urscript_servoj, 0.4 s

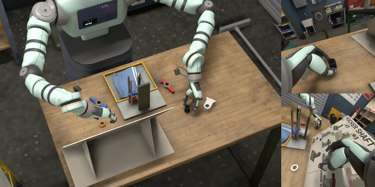R joints 77 45 -34 64 128 -103 7, 605 -160 164, -22 13 -97, 50 86 0, 43, tips 13 11 105, 18 67 105, 3 67 105. L joints 58 65 -56 99 64 -51 95, 605 218 29, 12 -48 -87, -97 -25 0, 20, tips 13 -17 104, 13 -62 105, 5 -37 62. Torso joints 221. Base. Camera 1533 -394 1549, -56 24 -79, 40 92 -1
servoj([1.3388, 0.7791, -0.5949, 1.1153, 2.2380, -1.7968, 0.1300]) # right
rq_move(120) # right
set_thumb([0.013, 0.011, 0.105]) # right
set_index([0.018, 0.067, 0.105]) # right
set_middle([0.003, 0.067, 0.105]) # right
servoj([1.0161, 1.1424, -0.9773, 1.7315, 1.1113, -0.8832, 1.6605]) # left
rq_move(191) # left
set_thumb([0.013, -0.017, 0.104]) # left
set_index([0.013, -0.062, 0.105]) # left
set_middle([0.005, -0.037, 0.062]) # left
set_torso([0.221])
set_base([0.000, 0.000, 0.0000])

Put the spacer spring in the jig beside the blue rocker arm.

set_middle([0.003, 0.066, 0.105]) # right
servoj([1.0104, 1.1278, -0.9792, 1.7219, 1.0964, -0.8813, 1.6673]) # left
rq_move(190) # left
set_thumb([0.013, -0.016, 0.104]) # left
set_index([0.013, -0.063, 0.105]) # left
set_base([0.000, 0.000, 0.0003])
